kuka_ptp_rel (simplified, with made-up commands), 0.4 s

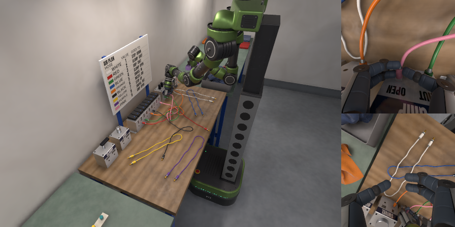R joints -5 -10 136 -40 -106 -142, 360 -278 201, -15 -10 -98, -58 82 1, 26, tips 0 -22 129, 12 21 130, -12 21 130. L joints -40 34 50 -25 -102 -54, 535 -120 38, 2 -17 -99, 5 98 -17, 4, tips 0 15 127, 12 -4 129, -12 -9 132. Torso joints 707. Base. Camera -95 1185 969, 34 -71 -62, -91 -41 -3

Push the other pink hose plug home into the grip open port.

R: PTP_REL {A1 0.02, A2 -0.05, A3 0.06, A4 0.01, A5 0.01, A6 -0.01}
L: PTP_REL {A1 -0.03, A2 -0.04, A3 0.10, A4 -0.01, A5 -0.06, A6 0.00}
L: GRIP(18.2)
L: SET_thumb({thumb_x 0.0, thumb_y 16.7, thumb_z 9.4})
L: SET_index({index_x 0.0, index_y -19.5, index_z 6.5})
L: SET_middle({middle_x 0.0, middle_y -22.5, middle_z 7.1})
SET_base({forward -0.3, left 0.1, turn_left -0.01})
